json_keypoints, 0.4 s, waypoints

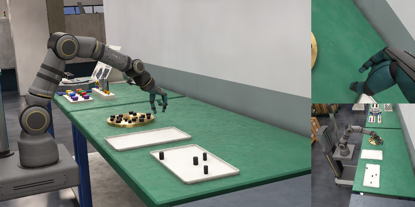R 566 114 73, 1 0 -100, 100 9 1, 14, tips 13 20 105, 13 58 106, 5 36 60. Base. Camera -62 -1412 441, 37 91 -20, 92 -38 -5
{"arm": {"points": [565.6, 113.6, 192.5, 549.2, 112.5, 72.4, 583.4, 115.5, 72.6], "thumb": [13.1, 20.2, 104.9], "index": [13.0, 58.1, 105.6], "middle": [5.1, 35.9, 60.2]}, "base": [0.0, 0.0, 0.000]}

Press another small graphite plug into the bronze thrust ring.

{"arm": {"points": [549.8, -42.2, 198.8, 533.1, -40.2, 78.8, 567.7, -43.4, 78.9], "thumb": [13.1, 21.0, 104.9], "middle": [5.1, 37.0, 62.7]}}
